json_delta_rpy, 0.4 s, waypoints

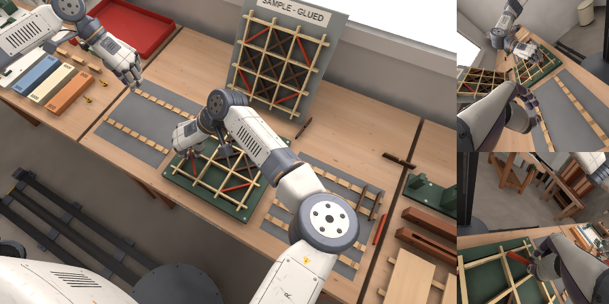R 474 97 52, -4 4 -100, -64 76 6, 0, tips 15 39 124, 16 55 126, 7 43 66, -9 40 59, -21 39 54. L 550 349 138, 0 0 -100, -2 100 0, 17, tips 15 -31 124, 24 -62 125, 6 -62 125, -10 -40 66, -21 -39 59. Camera 262 -197 740, 36 27 -89, 52 -85 -5

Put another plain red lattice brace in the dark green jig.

{"right": {"position": {"x": -0.2, "y": -1.1, "z": 0.4}, "rotation": {"roll": 2.6, "pitch": -3.7, "yaw": -0.1}, "thumb": {"thumb_x": 1.4, "thumb_y": 9.2, "thumb_z": -3.2}, "index": {"index_x": 2.1, "index_y": -9.9, "index_z": -4.1}, "middle": {"middle_x": -0.1, "middle_y": -0.1, "middle_z": 0.3}, "ring": {"ring_x": -0.1, "ring_y": 0.2, "ring_z": -0.4}, "little": {"little_x": 0.2, "little_y": 0.3, "little_z": -0.1}}, "left": {"thumb": {"thumb_x": 0.0, "thumb_y": -0.1, "thumb_z": 0.0}, "index": {"index_x": 0.0, "index_y": -0.3, "index_z": 0.2}, "middle": {"middle_x": 0.0, "middle_y": 0.1, "middle_z": 0.0}, "little": {"little_x": 0.4, "little_y": 0.1, "little_z": -0.5}}}
